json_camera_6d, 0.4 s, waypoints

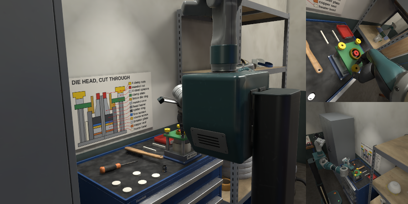R 144 145 1191, 2 99 16, 25 -16 95, 12, tips 13 28 124, 16 65 125, 6 45 63, -10 43 56, -22 42 51. Base. Camera 496, -4 -99 -16
{"arm": {"position": [0.144, 0.145, 1.191], "rotation": [-0.967, -0.021, 0.255, 0.255, -0.162, 0.953], "gripper": 0.012, "thumb": [0.013, 0.028, 0.124], "index": [0.016, 0.065, 0.125], "middle": [0.006, 0.045, 0.063], "ring": [-0.010, 0.043, 0.056], "little": [-0.022, 0.042, 0.051]}, "base": [0.000, 0.000, 0.000]}

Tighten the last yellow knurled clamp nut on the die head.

{"arm": {"position": [0.142, 0.145, 1.191], "rotation": [-0.480, -0.125, 0.868, 0.877, -0.109, 0.469], "gripper": 0.000, "thumb": [0.018, 0.040, 0.120], "index": [0.017, 0.052, 0.121], "middle": [0.006, 0.044, 0.063], "ring": [-0.010, 0.043, 0.056], "little": [-0.021, 0.041, 0.052]}, "base": [0.000, 0.000, 0.000]}
